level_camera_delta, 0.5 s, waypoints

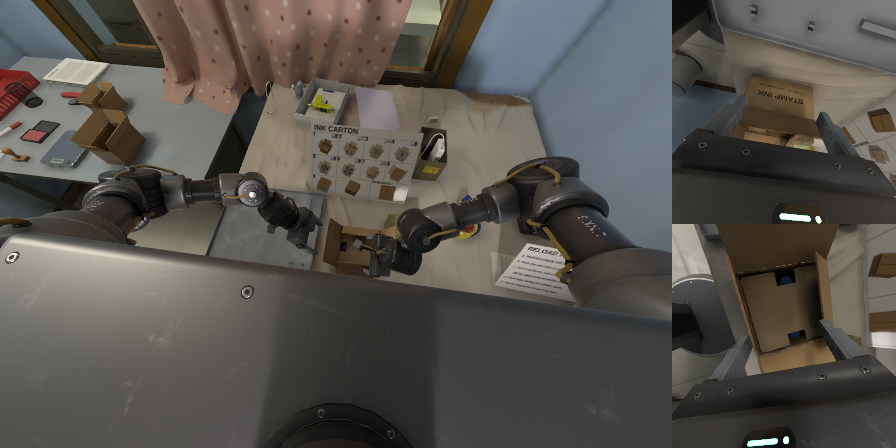R 107 704 213, -22 93 31, 13 -29 95, 95. L -67 722 278, 46 88 -7, 14 0 99, 97. Base. Camera 874, 0 91 42, 100 0 0

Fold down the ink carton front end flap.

R506529538482500503499 L500500500500500500500 B500500500
